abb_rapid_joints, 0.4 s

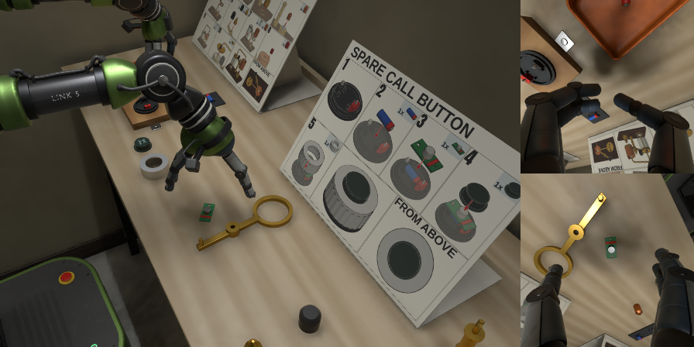R joints 12 -7 97 -21 -57 -145, 457 -336 73, -2 2 -100, -75 66 3, 126, tips 0 -75 146, 12 74 147, -12 74 147. L joints -17 10 75 -31 -62 -109, 569 110 60, 6 -14 -99, 74 67 -5, 16, tips 0 17 130, 12 -16 131, -12 -16 131. Torso joints 790. Base. Camera 202 -907 683, 39 62 -68, 84 -54 0
T_ROB_R: MoveAbsJ [12.5,-6.9,97.2,-20.8,-57.3,-145.0], vmax, fine, tool0;
T_ROB_R: g_MoveTo 126.1;
T_ROB_R: Set_thumb [0.0,-74.8,145.8];
T_ROB_R: Set_index [11.5,74.1,146.8];
T_ROB_R: Set_middle [-11.5,73.7,146.9];
T_ROB_L: MoveAbsJ [-16.8,10.1,75.4,-31.5,-62.3,-108.6], vmax, fine, tool0;
T_ROB_L: g_MoveTo 15.8;
T_ROB_L: Set_thumb [0.0,16.9,129.7];
T_ROB_L: Set_index [11.5,-16.1,130.6];
T_ROB_L: Set_middle [-11.5,-15.8,130.7];
Set_torso [790.1];
Set_base [0.0,0.0,0.0];

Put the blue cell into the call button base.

T_ROB_R: Set_thumb [0.0,-74.8,146.0];
T_ROB_R: Set_index [11.5,74.2,147.0];
T_ROB_R: Set_middle [-11.5,74.0,146.9];
T_ROB_L: MoveAbsJ [-19.0,17.2,63.3,-24.8,-50.0,-118.5], vmax, fine, tool0;
T_ROB_L: g_MoveTo 16.4;
T_ROB_L: Set_thumb [0.0,17.0,129.6];
T_ROB_L: Set_index [11.5,-16.3,130.6];
T_ROB_L: Set_middle [-11.5,-16.3,130.3];
Set_base [0.1,0.0,0.0];
